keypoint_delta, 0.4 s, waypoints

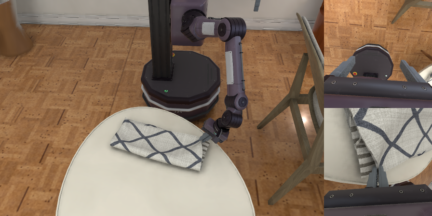R 150 1084 857, -49 85 20, -78 -53 32, 3. L 444 724 1433, 0 100 0, -11 0 -99, 110. Camera 1489, -2 71 70, 100 3 0

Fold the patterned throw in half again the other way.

R505503498492494504499498501 L500500500500500500500500500
